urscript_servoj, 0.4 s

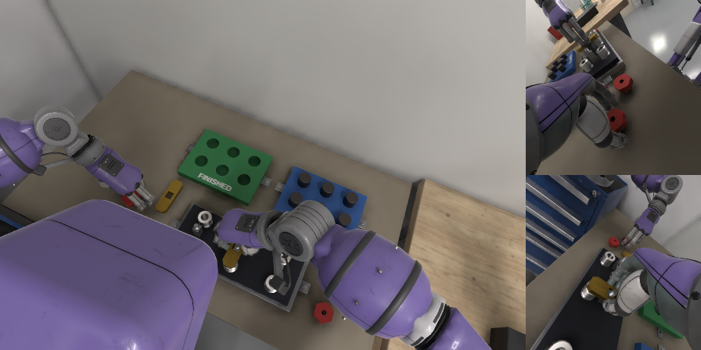R joints 144 39 -105 115 119 -48 -24, 423 0 75, 0 0 -100, -1 100 0, 23, tips 15 29 124, 23 67 125, 7 67 125, -10 40 62. L joints 127 78 -93 105 124 -74 -68, 432 282 23, 1 0 -100, -1 100 0, 53, tips 15 -12 124, 24 -80 126, 6 -81 126, -10 -41 61. Torso joints 330. Camera 262 -84 709, 46 15 -87, 42 -91 7
servoj([2.5173, 0.6894, -1.8283, 2.0116, 2.0726, -0.8299, -0.4203]) # right
rq_move(193) # right
set_thumb([0.015, 0.029, 0.124]) # right
set_index([0.023, 0.067, 0.125]) # right
set_middle([0.007, 0.067, 0.125]) # right
set_ring([-0.010, 0.040, 0.062]) # right
servoj([2.2108, 1.3638, -1.6312, 1.8383, 2.1726, -1.2835, -1.1797]) # left
rq_move(113) # left
set_thumb([0.015, -0.012, 0.124]) # left
set_index([0.024, -0.080, 0.126]) # left
set_middle([0.006, -0.081, 0.126]) # left
set_ring([-0.010, -0.041, 0.061]) # left
set_torso([0.330])

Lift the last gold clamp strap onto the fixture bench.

servoj([2.5759, 0.6926, -1.8124, 1.9928, 2.1450, -0.8726, -0.4372]) # right
rq_move(232) # right
set_thumb([0.016, 0.042, 0.120]) # right
set_index([0.023, 0.060, 0.123]) # right
set_middle([0.006, 0.059, 0.122]) # right
set_ring([-0.010, 0.041, 0.058]) # right
servoj([2.2206, 1.3676, -1.6250, 1.8470, 2.1703, -1.2832, -1.1519]) # left
rq_move(111) # left
set_index([0.024, -0.081, 0.126]) # left
set_middle([0.006, -0.082, 0.126]) # left
set_ring([-0.010, -0.040, 0.066]) # left
